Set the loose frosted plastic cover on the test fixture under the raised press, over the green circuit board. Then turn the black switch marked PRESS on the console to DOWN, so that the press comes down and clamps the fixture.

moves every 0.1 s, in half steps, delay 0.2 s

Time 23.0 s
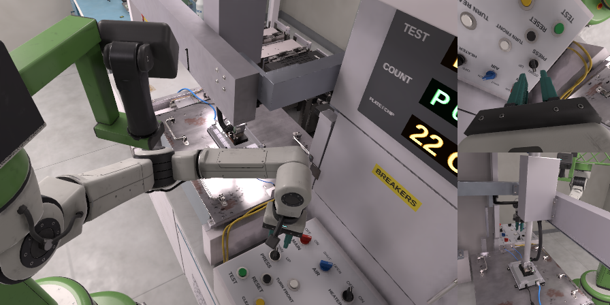C546 R537688353500600500404500529028e459643377

hold
hold
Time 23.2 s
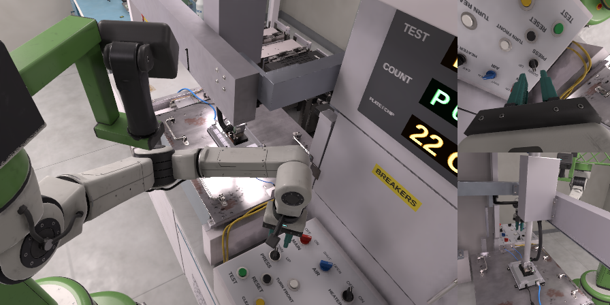C546 R537688353500600500404500529028e459643377

hold
hold
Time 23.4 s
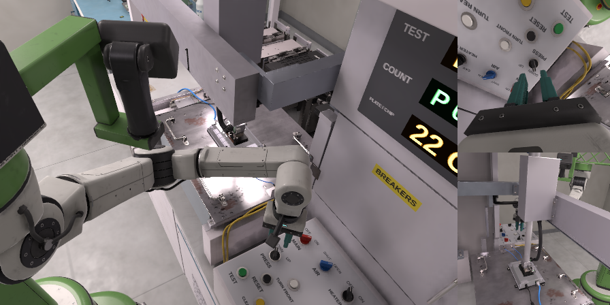C546 R537688353500600500404500529028e459643377

hold
hold
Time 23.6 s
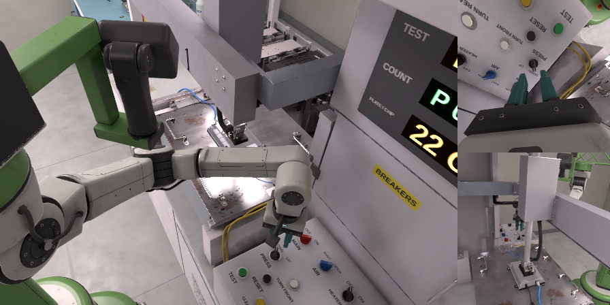C546 R537688353500600500404500529028e459643377

hold
hold
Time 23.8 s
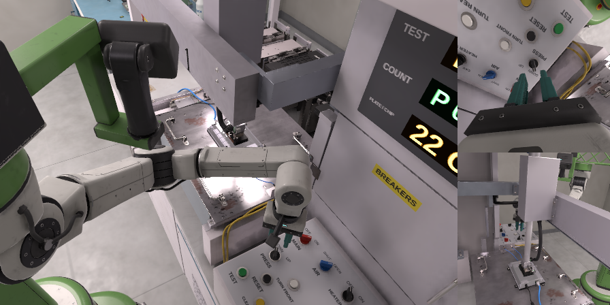C546 R537688353500600500404500529028e459643377

done
